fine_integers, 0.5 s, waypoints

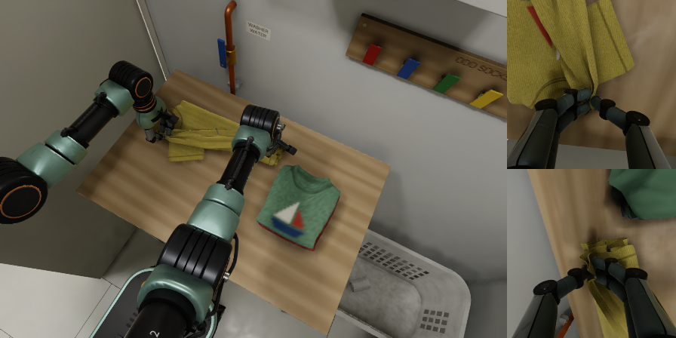R 696 -146 847, 39 -3 -92, -91 12 -39, 0, tips 0 -7 143, 12 8 145, -12 9 145. L 572 155 832, 4 -4 -100, -100 -4 -3, 0, tips 0 7 143, 12 -9 145, -12 -9 145. Base. Camera 288 -278 1608, 36 17 -91, 47 -88 2
69555,-14594,84684,-18748,21272,-4168,0,0,-720,14294,1151,775,14499,-1152,916,14480,57204,15457,83213,22676,-21714,787,0,0,735,14296,1151,-856,14524,-1152,-899,14540,0,0,0

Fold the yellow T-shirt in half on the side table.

69544,-14624,84666,-18823,21362,-4018,1939,0,-1914,14595,1152,1729,14681,-1152,1762,14670,57079,15449,83173,22701,-21769,986,1909,0,1894,14544,1152,-1738,14638,-1152,-1734,14656,-65,-17,0
